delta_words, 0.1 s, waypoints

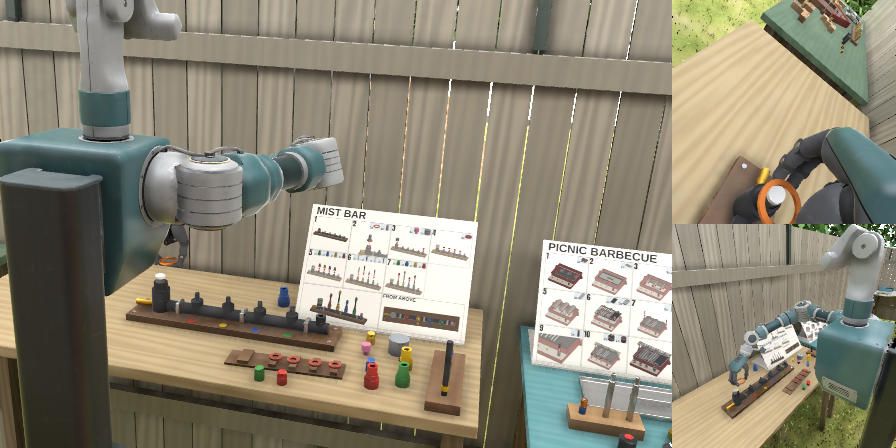R -367 585 1498, 0 100 -1, -97 1 22, 38, tips 15 21 124, 24 74 125, 7 75 125, -10 42 56, -22 42 51. Base. Camera 745, 2 30 95, 100 -5 0

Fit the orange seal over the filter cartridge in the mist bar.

R left 20 down 15 away 20 tipaway 0 close 14t500508498i499498499m500494499r500500500l500500500 B500500500
